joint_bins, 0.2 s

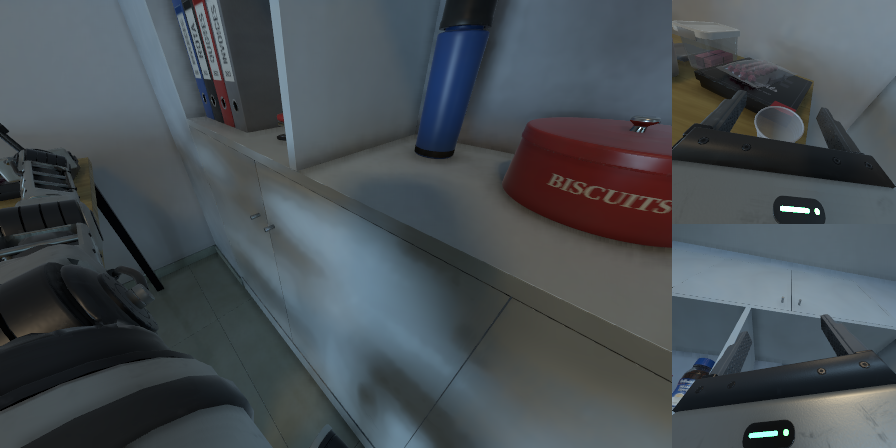R joints 81 114 -5 113 -3 -22 -94, 83 -425 666, 23 -2 97, -50 -86 10, 97. L joints 7 76 72 23 -23 -19 -146, 73 1008 107, -8 99 -13, 100 8 0, 99. Torso joints 163. Base. Head 38 35. Camera 109 54 303, 65 50 -57, 62 -79 0

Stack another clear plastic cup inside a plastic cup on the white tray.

128 128 128 128 128 128 128 225 130 128 125 117 110 138 147 225 128 128 128 128 128 128
